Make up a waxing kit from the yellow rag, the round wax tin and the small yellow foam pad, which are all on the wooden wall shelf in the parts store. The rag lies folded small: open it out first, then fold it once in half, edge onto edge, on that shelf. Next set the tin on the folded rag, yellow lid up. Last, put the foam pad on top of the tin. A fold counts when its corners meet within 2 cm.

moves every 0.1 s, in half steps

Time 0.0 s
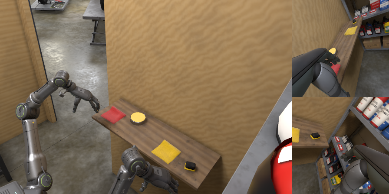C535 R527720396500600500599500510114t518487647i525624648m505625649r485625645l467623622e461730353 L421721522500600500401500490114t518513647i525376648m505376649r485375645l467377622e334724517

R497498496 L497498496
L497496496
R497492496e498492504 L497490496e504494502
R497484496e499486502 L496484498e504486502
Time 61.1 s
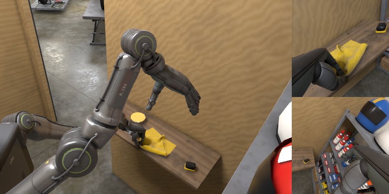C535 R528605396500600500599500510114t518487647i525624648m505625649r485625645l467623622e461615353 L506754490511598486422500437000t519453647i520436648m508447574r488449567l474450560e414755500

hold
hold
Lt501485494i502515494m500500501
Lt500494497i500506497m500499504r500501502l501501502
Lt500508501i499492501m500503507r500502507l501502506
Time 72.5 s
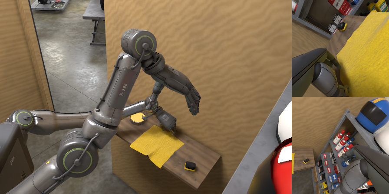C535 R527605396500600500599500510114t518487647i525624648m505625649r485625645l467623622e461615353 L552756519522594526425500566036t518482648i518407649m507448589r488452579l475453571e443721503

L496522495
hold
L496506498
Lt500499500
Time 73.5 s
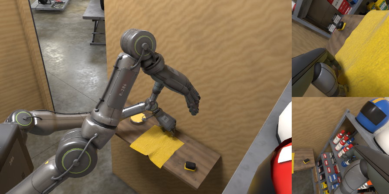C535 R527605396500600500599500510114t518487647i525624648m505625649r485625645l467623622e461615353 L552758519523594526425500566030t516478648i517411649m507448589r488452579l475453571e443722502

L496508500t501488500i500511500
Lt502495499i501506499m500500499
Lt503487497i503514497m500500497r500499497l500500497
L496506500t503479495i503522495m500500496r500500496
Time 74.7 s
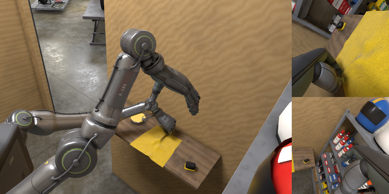C535 R527605396500600500599500510114t518487647i525624648m505625649r485625645l467623622e461615353 L552758519523594526425500566000t519454645i520436647m508448577r489451569l475452562e443721502

L497508501t501487496i502513495
Lt501486495m500499498r499498498l500499499
Li502514495m500499499
Lr500498499
hold
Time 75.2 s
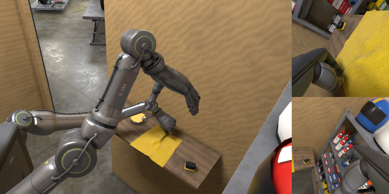C535 R527605396500600500599500510114t518487647i525624648m505625649r485625645l467623622e461615353 L552758519523594526425501566000t519454646i520436647m508446574r488449567l474451561e443721502

Lt502485495i503514494
hold
Li503515494
L498494495t501485495
L501478485498500504500
L505456473494500506500
L512426461492500507500t501484494
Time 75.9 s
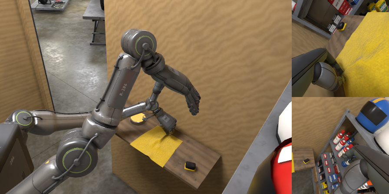C535 R528605396500600500599500510114t518487647i525624648m505625649r485625645l467623622e461615353 L553757518522594525425500566000t519453646i521435648m508446574r488449567l474451561e444720502

L513404450491500509500t500491497i500510497
L514394444492500507500t500496499i500505499
L513396446494500508500
L502410458494500506500t500494498i501506498
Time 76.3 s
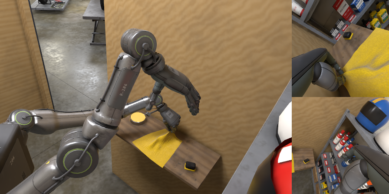C535 R527605396500600500599500510114t518487647i525624648m505625649r485625645l467623622e461615353 L555742510518596520425500566000t519454647i520436648m508446574r488449567l474451561e450712499

L484432480494500508500
L460468515492500507500
L441500546492500507500
L430528567492500507500t500493498i501507498
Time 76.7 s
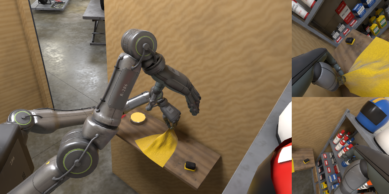C535 R528605396500600500599500510114t518487647i525624648m505625649r485625645l467623622e461615353 L551735510514598517425499566000t518454647i520436648m508446574r488449567l474451561e449709502

L427542572492500507500t500490497i501509497
L432554572t500494498i501506498
L435562570t500493498
L441568568
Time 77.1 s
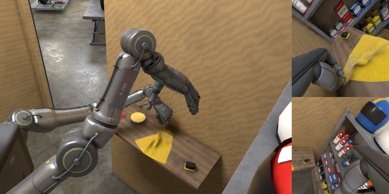C535 R527605396500600500599500510114t518487647i525624648m505625649r485625645l467623622e461615353 L541743522511598514425500566000t518454647i520436648m508446574r488449567l474451561e441713510

L444570565499500502500
L449564561
L457554550
L470534531
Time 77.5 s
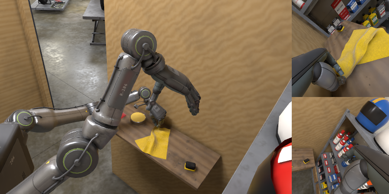C535 R527605396500600500599500510114t518487647i525624648m505625649r485625645l467623622e461615353 L533754532511599513425500566000t518454647i520436648m508446574r488449567l474451561e434717515

hold
hold
hold
hold
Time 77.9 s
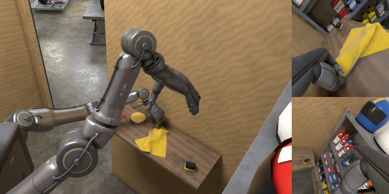C535 R527605396500600500599500510114t518487647i525624648m505625649r485625645l467623622e461615353 L531756534511599513425499566000t518455647i520436648m508446574r488449567l474451561e432718516

hold
L487486495497500501500
L479476493494500503500
L470470488490500506500
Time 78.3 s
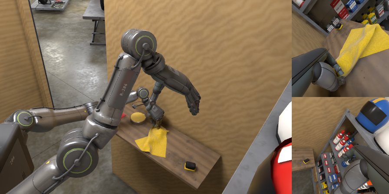C535 R528605396500600500599500510114t518487647i525624648m505625649r485625645l467623622e461615353 L530755534510599512425500566000t518454647i520436648m508446574r488449567l474451561e431717517

L465472486489500508500
L461484484
L459496483495500504500
L459510483
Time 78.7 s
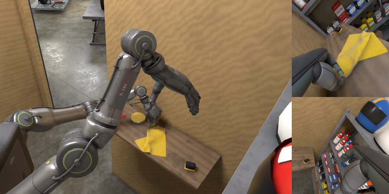C535 R527605396500600500599500510114t518487647i525624648m505625649r485625645l467623622e461615353 L525752532507599508425500566000t518454647i520436648m508446574r488449567l474451561e428718520

L464516483
L474514488
hold
hold
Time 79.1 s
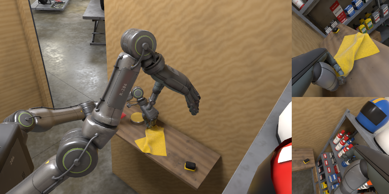C535 R527605396500600500599500510114t518487647i525624648m505625649r485625645l467623622e461615353 L521755530506600507425500566000t518454647i520436648m508446574r488449567l474451561e423722521

L496498495
L496496495499500502500
hold
hold
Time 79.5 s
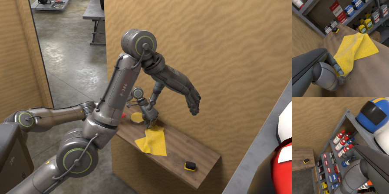C535 R528605396500600500599500510114t518487647i525624648m505625649r485625645l467623622e461615353 L520755530506600507425500566000t518454647i520436648m508446574r488449567l474451561e423722521

hold
Lt500498499i500501499m500500502r500501502l501501502
Lt500506500i499492500m500502508r500501505l501502507
Lt499512501i498487501m500502512r500502510l501502506
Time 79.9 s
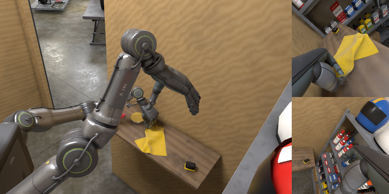C535 R527605396500600500599500510114t518487647i525624648m505625649r485625645l467623622e461615353 L520755530505600506425500566000t518457647i519432648m508448580r488450571l475452565e423722521

Lt499513501i498487501m500501506r500501505
Lt500508501m500500503r500500502l501502503
Lm499500503r500500502l500501503
Lm499500503
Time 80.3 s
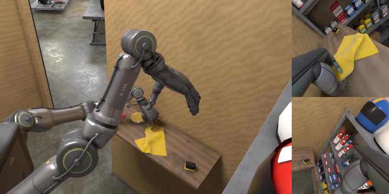C535 R527605396500600500599500510114t518487647i525624648m505625649r485625645l467623622e461615353 L520755530505600506425500566015t518468648i518421649m507448587r488451576l475454569e423722521

L497492496m500500503r500500502l500500502
L497464496501498498500r500501502l500500501
L497436496501492498500t500502500i500498500m500500501
L495424493498470499500t500505500i500495500
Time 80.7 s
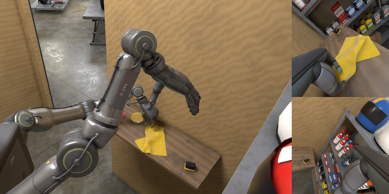C535 R528605396500600500599500510114t518487647i525624648m505625649r485625645l467623622e461615353 L520750530506600507423500564017t518469648i518420649m508448589r488452578l474454571e423720522

L492434489496446500500t500508500i500492500
L490454485493426501500t500510500i500490500
L488466484493416501500t500511500i500489500
L488472484491412500500t500511500i500489500
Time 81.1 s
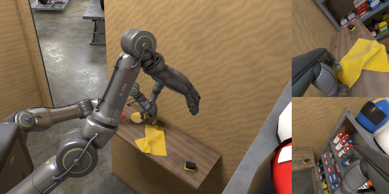C535 R527605396500600500599500510114t518487647i525624648m505625649r485625645l467623622e461615353 L519743528503600505405501531035t518481648i518407649m507448589r488452578l474454571e418721525

L489474483491412500500t500511500i500489500
L489476483491412500500t500511500i500489500
L491476484493416501500t500511500i500490500
L491480486495426502500t500511500i500490500
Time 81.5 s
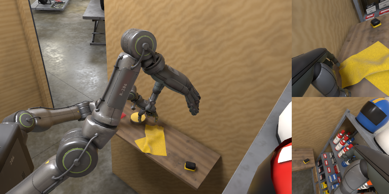C535 R527605396500600500599500510114t518487647i525624648m505625649r485625645l467623622e461615353 L517739526501600501401501485056t518495648i518393649m507448589r488452578l474454571e416725524

L492484489496442500500t500511500i500490500
L494488490497464501500t500509500i500491500
hold
hold
